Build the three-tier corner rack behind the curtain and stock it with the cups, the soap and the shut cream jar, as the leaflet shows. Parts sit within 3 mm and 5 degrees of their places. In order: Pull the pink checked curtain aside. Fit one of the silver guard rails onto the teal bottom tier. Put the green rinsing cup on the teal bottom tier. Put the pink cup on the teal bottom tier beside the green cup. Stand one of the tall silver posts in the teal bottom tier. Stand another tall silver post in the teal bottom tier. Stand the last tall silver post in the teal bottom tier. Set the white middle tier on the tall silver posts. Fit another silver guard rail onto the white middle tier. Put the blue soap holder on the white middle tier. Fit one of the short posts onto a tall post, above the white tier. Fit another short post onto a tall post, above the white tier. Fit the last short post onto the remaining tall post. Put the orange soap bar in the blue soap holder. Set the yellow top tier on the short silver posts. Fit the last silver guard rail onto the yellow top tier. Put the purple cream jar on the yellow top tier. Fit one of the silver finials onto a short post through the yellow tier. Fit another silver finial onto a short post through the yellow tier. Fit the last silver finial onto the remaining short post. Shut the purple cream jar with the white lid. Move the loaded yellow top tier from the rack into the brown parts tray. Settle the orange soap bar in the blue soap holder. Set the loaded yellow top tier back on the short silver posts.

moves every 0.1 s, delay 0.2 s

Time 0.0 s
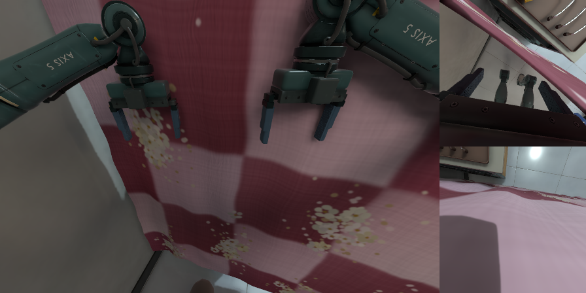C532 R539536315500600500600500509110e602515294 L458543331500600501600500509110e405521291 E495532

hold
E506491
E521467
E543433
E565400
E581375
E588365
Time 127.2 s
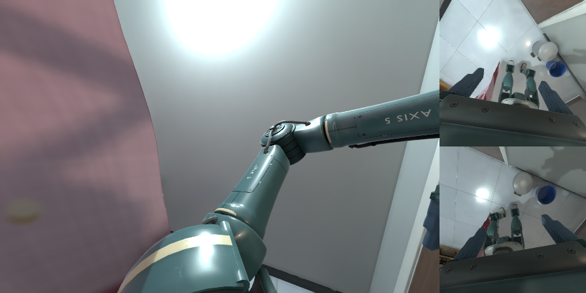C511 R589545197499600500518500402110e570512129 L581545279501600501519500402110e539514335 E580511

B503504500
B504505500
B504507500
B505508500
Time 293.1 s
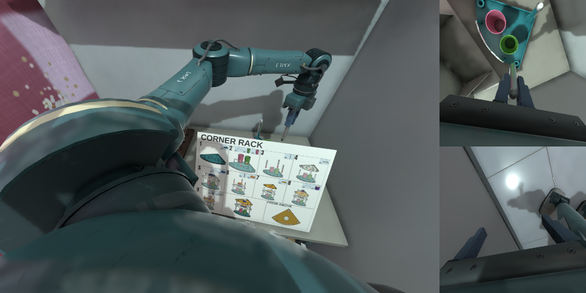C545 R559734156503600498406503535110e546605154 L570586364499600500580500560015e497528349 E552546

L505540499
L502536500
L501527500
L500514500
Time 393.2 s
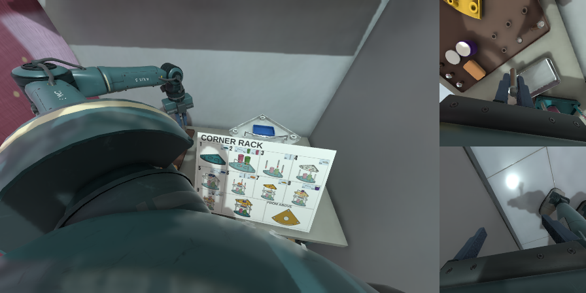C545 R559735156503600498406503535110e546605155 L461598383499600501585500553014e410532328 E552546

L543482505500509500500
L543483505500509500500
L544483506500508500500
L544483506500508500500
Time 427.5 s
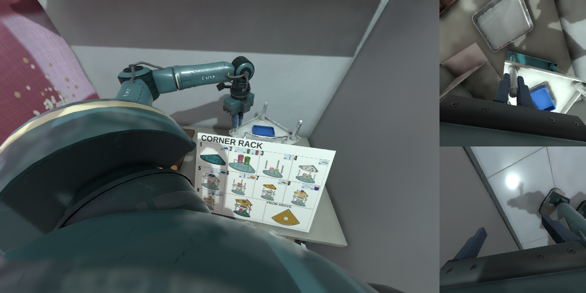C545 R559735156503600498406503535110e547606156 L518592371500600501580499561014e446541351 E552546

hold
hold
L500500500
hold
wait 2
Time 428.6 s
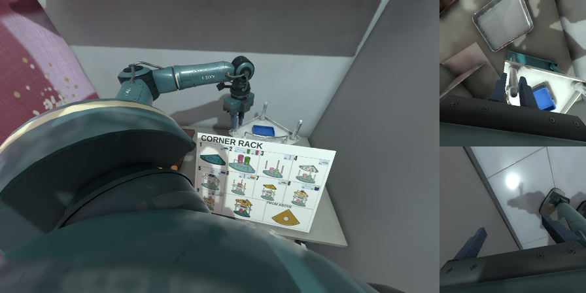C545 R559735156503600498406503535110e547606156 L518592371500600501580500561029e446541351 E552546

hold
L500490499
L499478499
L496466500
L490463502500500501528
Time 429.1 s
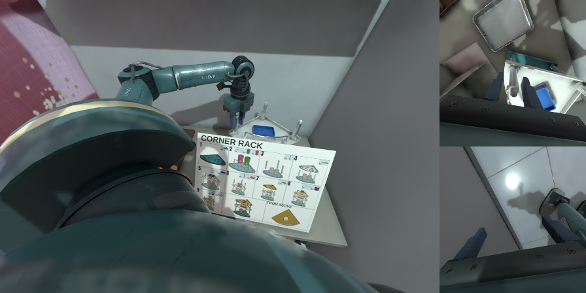C545 R559735156503600498406503535110e547606156 L518591371500600501580500561035e446541351 E552546

L478472504500497501500
L466486503499494500500
L455497503499492500500
L448503504500491500500
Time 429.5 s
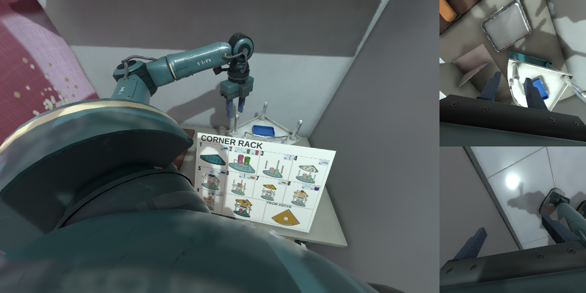C545 R559735156503600498406503535110e546606156 L513577372499600501579500562051e443538351 E552546

L447507505500491500500
L449510505500490500500
L451515502500489501500
L452519500500487501500
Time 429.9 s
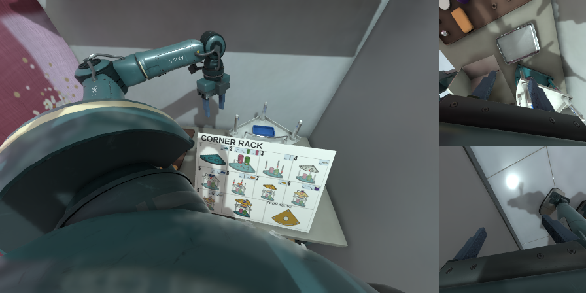C545 R559735156503600498406503535110e547606156 L493578374500600501570500571063e426535342 E552546

L455522498500486500500e472492472
L456524496500486500500e475493472
L458526495500486500500
L460527493500486500500
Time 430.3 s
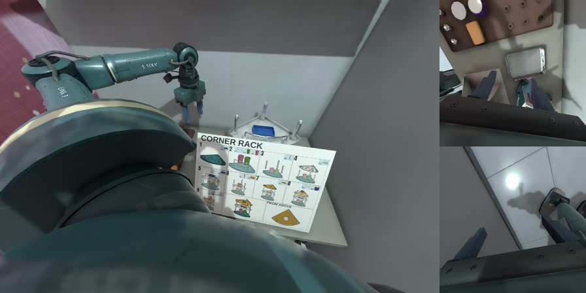C545 R559735156503600498406503535110e546606156 L473585374499600500556500583063e412530330 E552546

L464528486500487500500
L468528478500487500500
L471529471500487500500e485493472
L474529467500488500500e487494472
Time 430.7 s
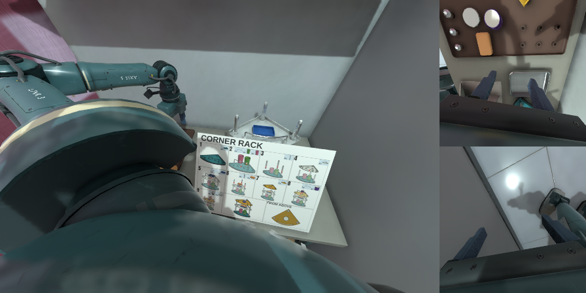C545 R559735156503600498406503535110e546606155 L456597370500600500538500592063e404526319 E552546

L477530465500488500500e490494475
L480532467500488500500e493494481
L486536474500491500500e497499493
Re500500501 L492539481499495500500e501503505
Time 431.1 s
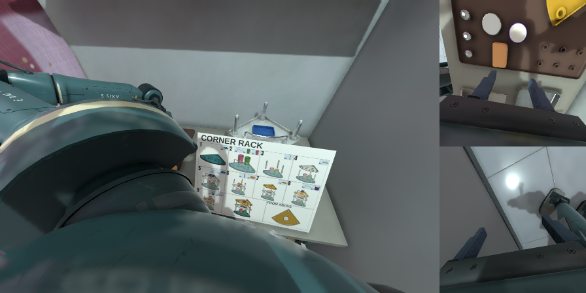C545 R559735156503600498406503534110e546606155 L445609357499600500521500598063e399523307 E552546

L497536489e504506512
L499528494e504507512
L500515497
hold
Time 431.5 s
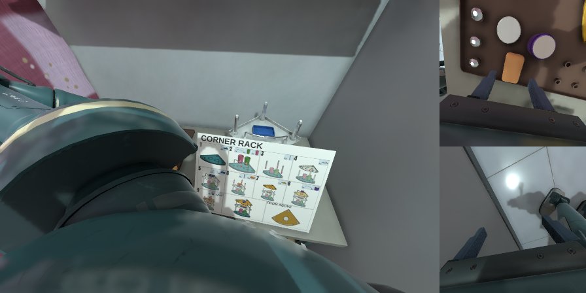C545 R559735156503600498406503535110e546606156 L441625349500600500512500599063e398524308 E552546

hold
hold
L500506501
L501512501
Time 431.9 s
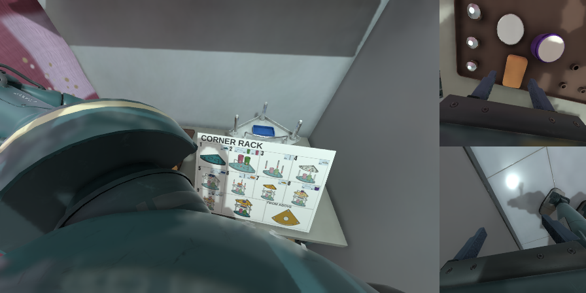C545 R559735156503600498406503535110e546606156 L441629348500600500512500599063e399525310 E552546

L502515502
L502515501
L502515501
L500513501
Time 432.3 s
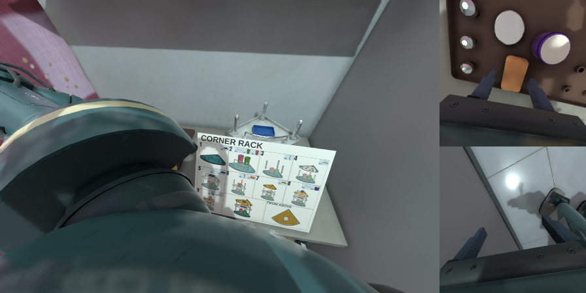C545 R559735156503600498406503535110e546606156 L441634348500600500512500599063e400526313 E552546

L500508501
hold
hold
hold
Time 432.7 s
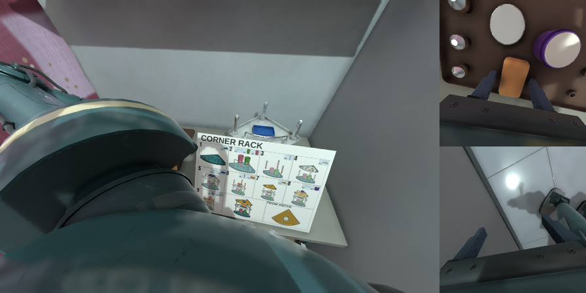C545 R559735156503600498406503535110e546606156 L442638349500600500512500599063e402528317 E552546

L500500500500500500496
hold
L500500500500500500496
hold
L500500500500500500496
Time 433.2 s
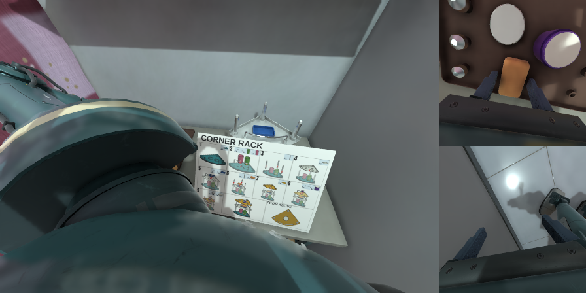C545 R559735156503600498406503535110e546606156 L442638349500600500512500599056e402528317 E552546

hold
L500500500500500500496
hold
L500500500500500500496
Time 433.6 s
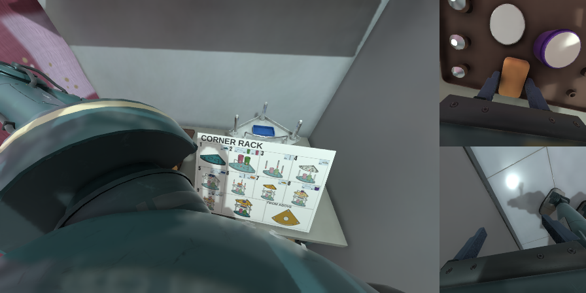C545 R559735156503600498406503535110e546606156 L442638349500600500512500599048e402528317 E552546

hold
L500500500500500500496
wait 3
L500491500
L500481501
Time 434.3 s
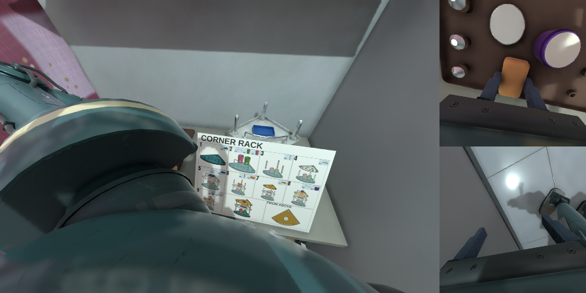C545 R559735156503600498406503535110e546606156 L442638349499600500512500599045e403528317 E552546

L499469502501500500500e490492479
L499461505e490492476
L501458511e493492481
Re500500500 L503458517e497495490
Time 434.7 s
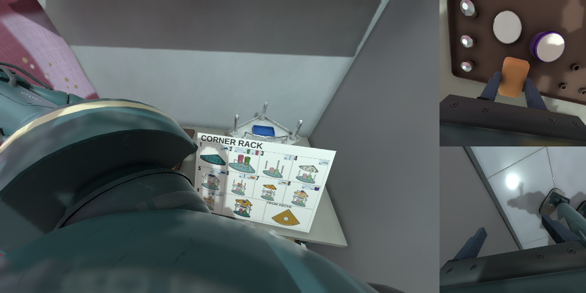C545 R559735156503600498406503534110e546606156 L441629349499600501512500599045e400526312 E552546

L505460519e499497496
L508462519e500499501
Re500500500 L513464520e503501507
L517464522e506503514
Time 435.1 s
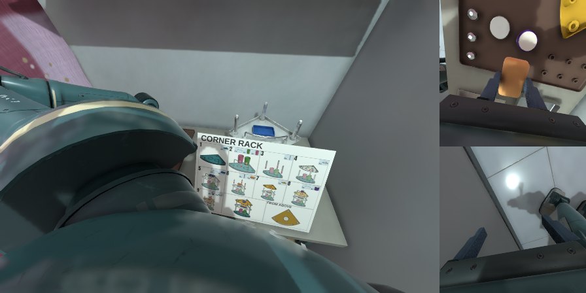C545 R559735156503600498406503535110e546606156 L443611356499600500512500599045e398523306 E552546

L520466522e508505518
L523468521
L523470520500501500500
L523470520
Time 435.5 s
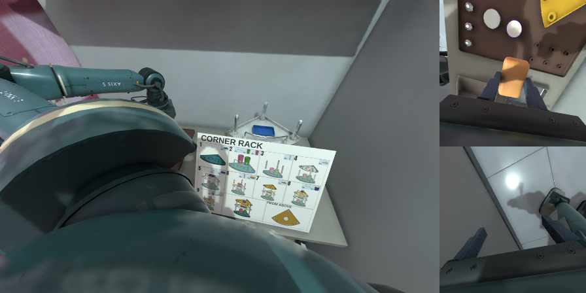C545 R559735156503600498406503535110e546606156 L450596365499600500512500599045e400524311 E552546

L526473519
L531476517
L536480513500501500500
L539482509
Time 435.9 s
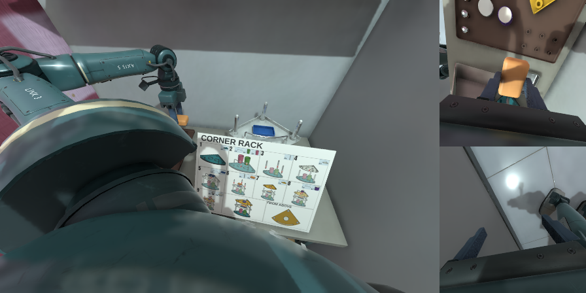C545 R559735156503600498406503535110e546606155 L461584373499600500513500599045e405526321 E552546

L542484505
L543484504501501500500
L542485504
L542485503
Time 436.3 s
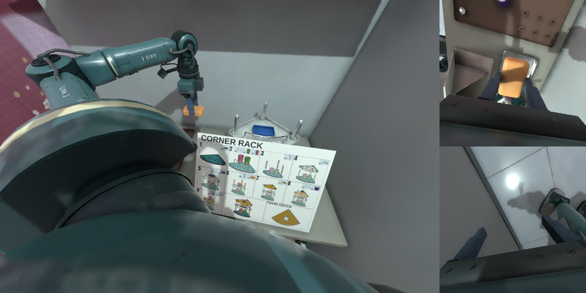C545 R559735156503600498406503535110e546606155 L478576376499600500514500599045e415530333 E552546

L542486502
L542488502
L542492501e537505519
L543496499500501500500e538503517
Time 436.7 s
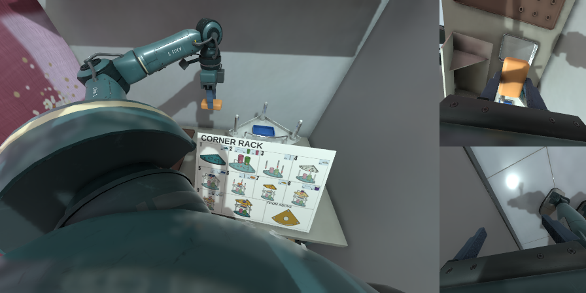C545 R559735156503600498406503535110e546606155 L496570378499600501515500599045e429535344 E552546

L544499498e538503514
L544502497500500500500
L545503496
L546503496
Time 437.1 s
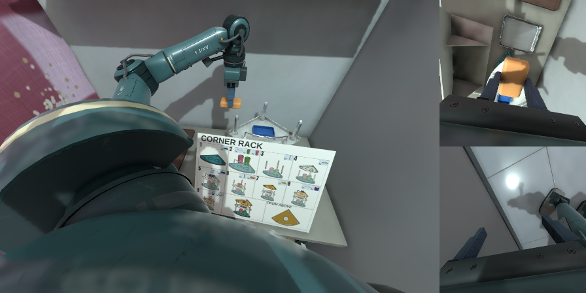C545 R559735156503600498406503535110e547606156 L514569377499600500515500599045e446538351 E552546

L545503495e539498505
Re498500498 L543502494e537493503
L541502494
L537505495
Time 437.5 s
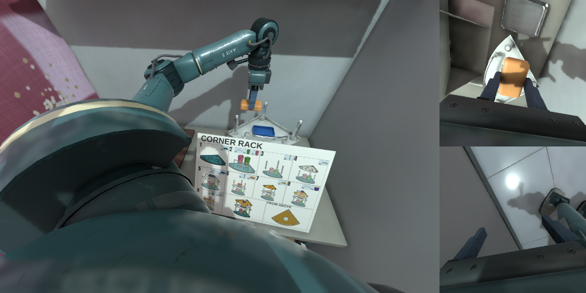C545 R559735156503600498406503534110e547606156 L533571375499600500515500599045e463539355 E552546

L528516497
L518528499
L507538499
L501540499
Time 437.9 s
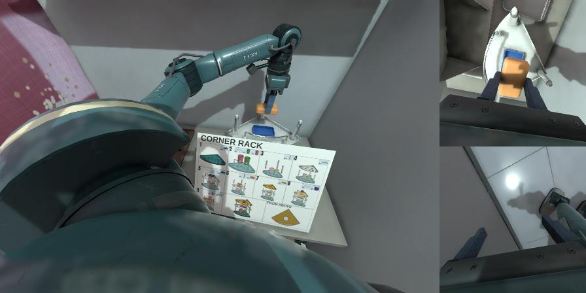C545 R559735156503600498406503535110e546606156 L547575373499600500515500599045e476538355 E552546

L499534499
L499524498
L500512499
hold
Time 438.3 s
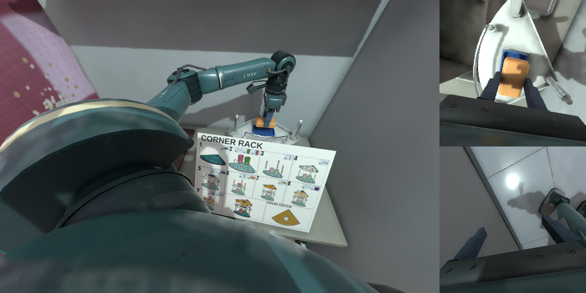C545 R559735156503600498406503535110e546606156 L548590373499600500515500599045e476544354 E552546

L500500500
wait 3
L500501500
L501503500
L501505500
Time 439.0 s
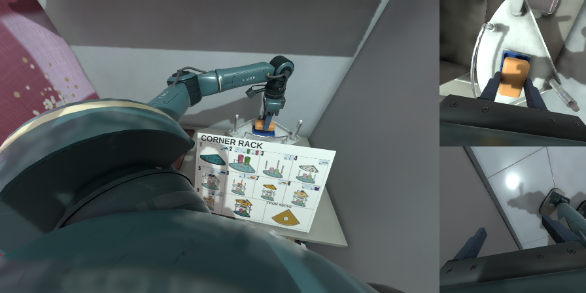C545 R559735156503600498406503535110e546606156 L548592373499600500515500599045e476545354 E552546

L501505500
L501504500
L501503500
L501503500
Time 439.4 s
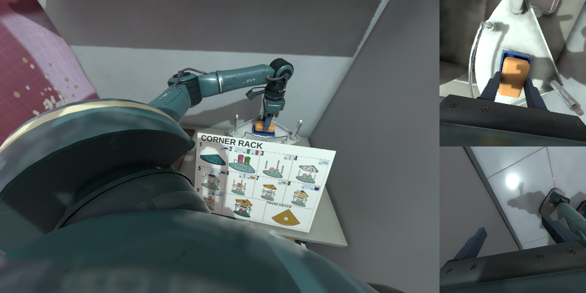C545 R559735156503600498406503535110e546606156 L549594373499600500515500599045e476546354 E552546

L500503500
L500502500
L500502500
L500502500
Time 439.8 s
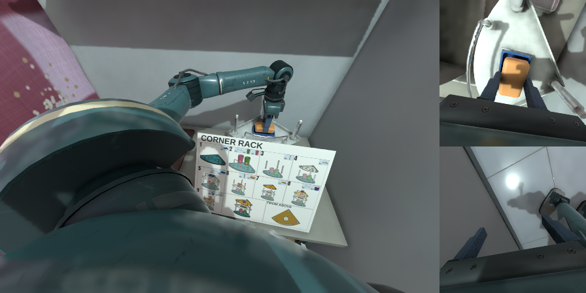C545 R559735156503600498406503535110e546606156 L549596373499600500515500599045e476547354 E552546

L500503500
L500503500
L500503500
L500502500
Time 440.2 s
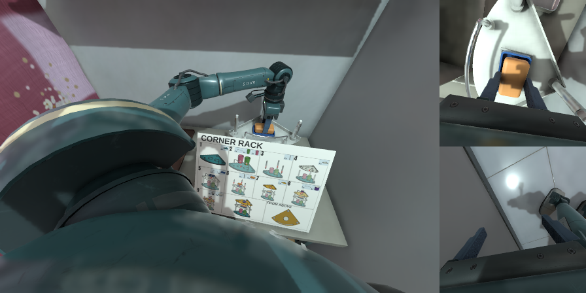C545 R559735156503600498406503535110e546606156 L549597373499600500515500599045e476547354 E552546

L500502500
L500503500
L500503500
L500500500
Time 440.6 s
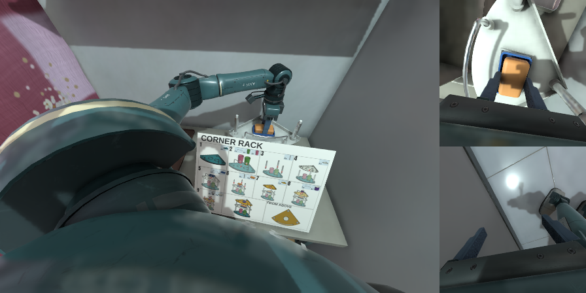C545 R559735156503600498406503535110e546606156 L549598373499600500515500599045e476547354 E552546

hold
hold
hold
hold
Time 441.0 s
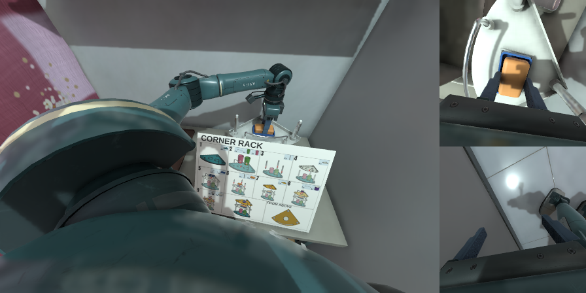C545 R559735156503600498406503535110e546606156 L549598373499600500515500599045e477547354 E552546

hold
L500500500500500500514
hold
hold
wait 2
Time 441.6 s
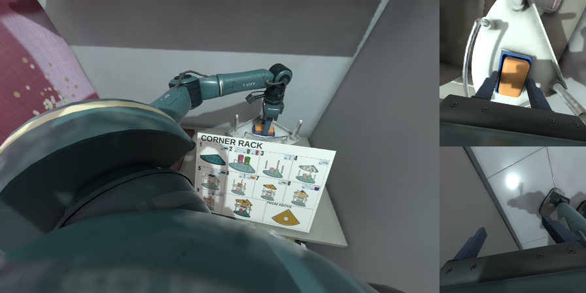C545 R559735156503600498406503535110e546606156 L549598373499600500515500599059e476547354 E552546

hold
L499492500
L499482499500501500500
L499471499
L498464500500500500500
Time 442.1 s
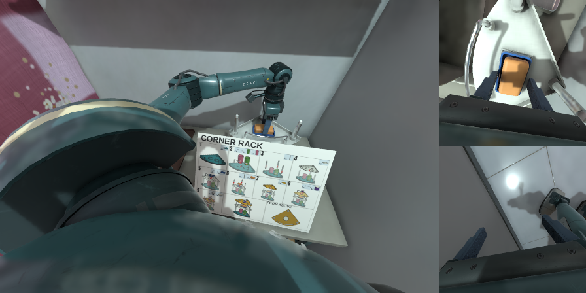C545 R559735156503600498406503535110e546606156 L549596373499600501515500599059e476547354 E552546

L498461501500498500500
L498462500500496500500
L498463499499494500500
L498464499499494500500e502482501
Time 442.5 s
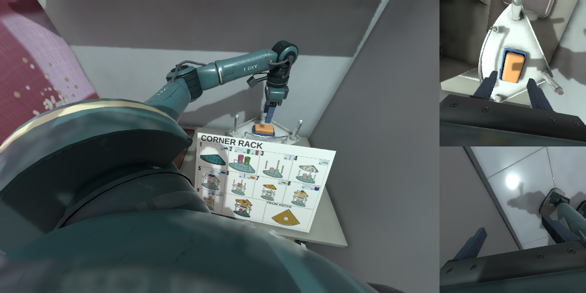C545 R559735156503600498406503535110e546606156 L548581373499600501514499599059e476542354 E552546

L498470498500495500500e501480500
L499479498e500482500
L500489499500498500500e500489500
hold
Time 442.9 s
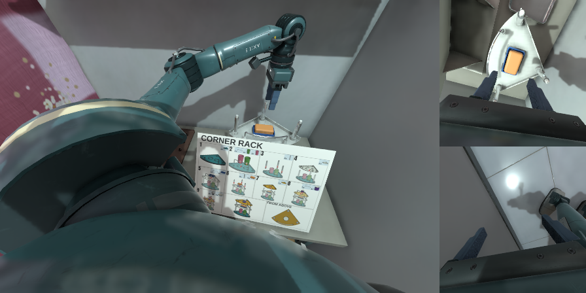C545 R559735156503600498406503535110e546606156 L547567372500600500506500600059e477535355 E552546

L500500500
hold
hold
L489500502500498500520
L476500504500496500500
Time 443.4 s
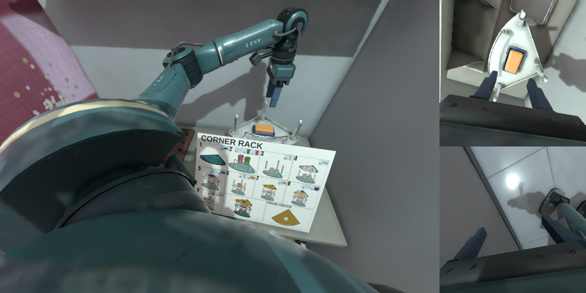C545 R559735156503600498406503535110e547606156 L547565372500600500505500600059e477532354 E552546

L461502506500493500500
L452504507500490500500
L449504507500489500500
L449503507500489501500
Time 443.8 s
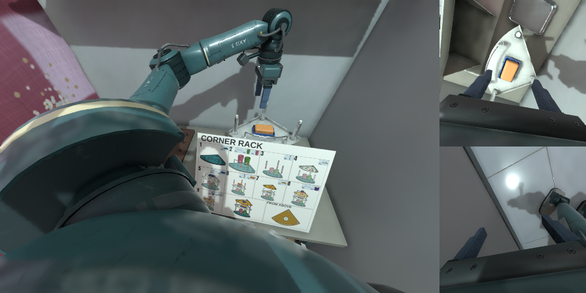C545 R559735156503600498406503535110e546606156 L535566374500600500497500600079e468533355 E552546

L450502506499489501500
L451501505499489500500
L452501506500489500500
L453502507500489501500
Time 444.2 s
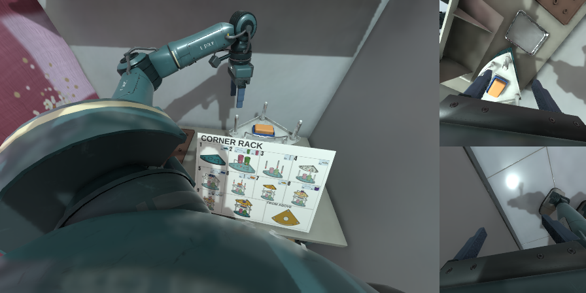C545 R559735156503600498406503535110e546606156 L514567377500600500481500598079e449534352 E552546

L452503508500489501500
L450505508500489500500
L449508509500488500500
L450512509500486500500
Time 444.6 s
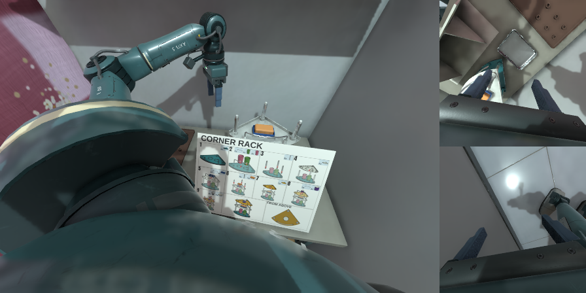C545 R559735156503600498406503535110e546606156 L494568380499600500465499594079e432534346 E552546

L452514509500485500500
L452516509500486500500
L452516509500486501500e479500480
L452516509500485501500e481501481
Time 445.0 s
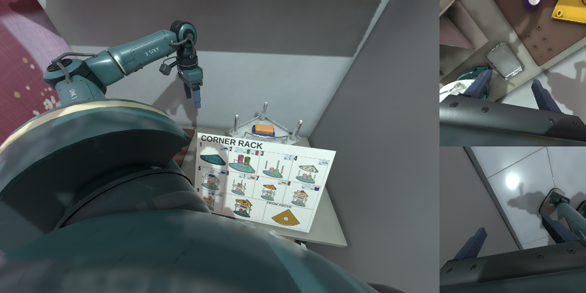C545 R559735156503600498406503535110e546606156 L473573384500600500447500585079e418533336 E552546

L452516509500485500500
L452517509500486500500
L452517508500486500500
L452516507500486500500
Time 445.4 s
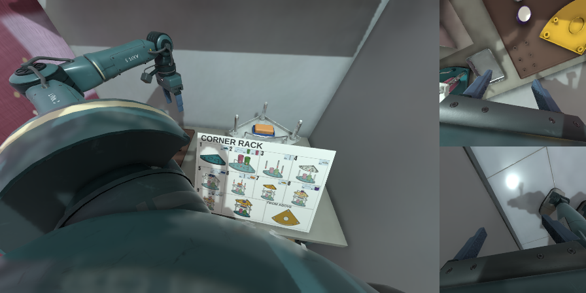C545 R559735156503600498406503535110e546606156 L452580388499600500430500571079e410533328 E552546

L453516507500485500500
L454516508500485500500e494502492
L455515508500486501500e496504495
L456514508501486501500
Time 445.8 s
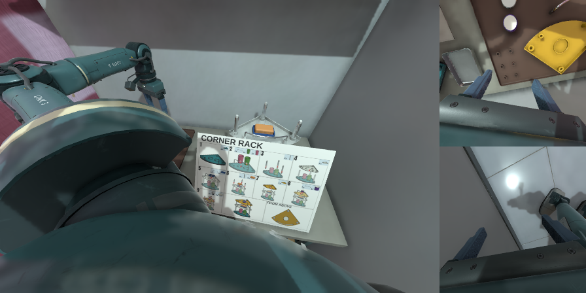C545 R559735156503600498406503535110e546606156 L432587392500600499416500555079e405531322 E552546

L455516508501487501500
L454519509500488500500
L455522510500489500500
L456523510500490500500
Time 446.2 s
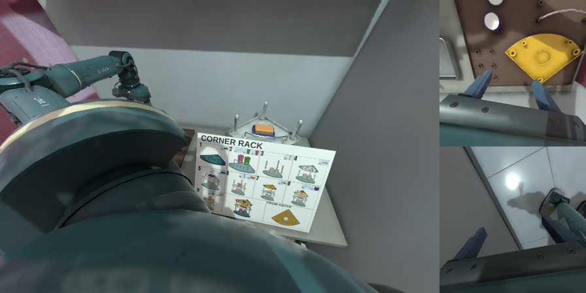C545 R559735156503600498406503535110e546606156 L413594395500600499407500537079e404532320 E552546

L457524509501491500500
L459523508501491500500
L466519506500492501500
L474513505500494501500
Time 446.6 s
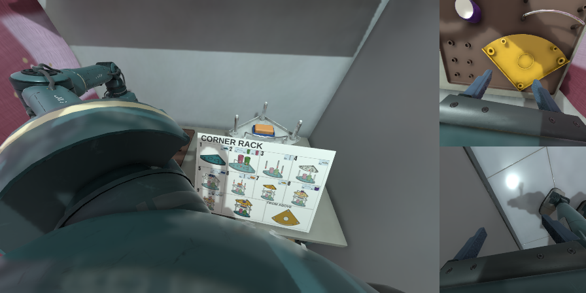C545 R559735156503600498406503535110e547606156 L394604399501600499403501523079e409535326 E552546

L486505504501497501500
hold
L499500500
hold
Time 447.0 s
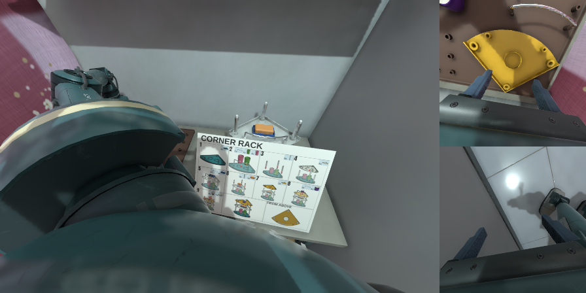C545 R559735156503600498406503535110e546606156 L385608401500600500401500516079e416538334 E552546

hold
hold
L500501500
R500504500e499504499 L500505500e500507500
R500512500e499512499 L500511500e500514500
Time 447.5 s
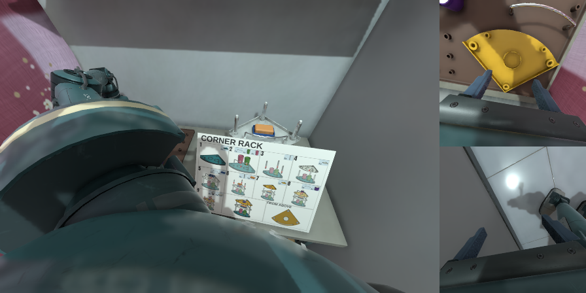C545 R559735156503600498406503535110e546606156 L385608401500600500401500516079e416538334 E552546

R500520500e501520501 L500519500e500520500
R500526500e507525509 L500525500e502523502
R500527500e508526512 L500527501e503523503
R502525500e503524507 L500524500e502522502
